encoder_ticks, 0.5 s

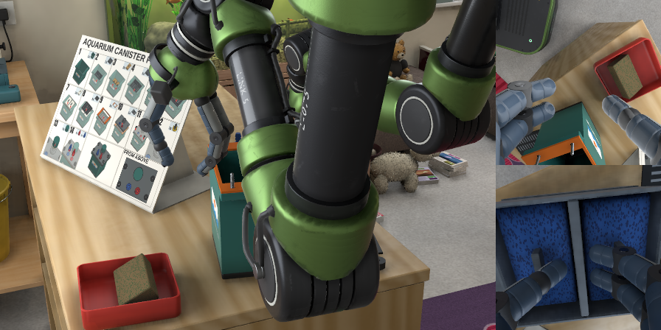R joints 28 13 87 -15 -66 -154, 528 -482 100, -3 5 -100, -62 78 6, 19, tips 0 -19 145, 12 18 146, -12 17 147. L joints -40 9 125 -32 -104 -144, 432 -1 290, 0 0 -100, 98 21 0, 40, tips 0 30 146, 12 -28 146, -12 -28 147. Torso joints 767. Base. Camera -134 695 672, 51 -76 -40, -83 -55 -2
2362,2191,3034,1872,1302,298,19,0,-19,145,12,18,146,-12,17,147,1590,2145,3475,1683,862,410,40,0,30,146,12,-28,146,-12,-28,147,767,0,0,2048

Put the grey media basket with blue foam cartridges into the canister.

2362,2190,3027,1871,1310,301,11,0,-13,145,12,14,146,-12,12,147,1591,2145,3475,1683,862,410,41,0,30,146,12,-28,146,-12,-28,147,767,0,0,2048
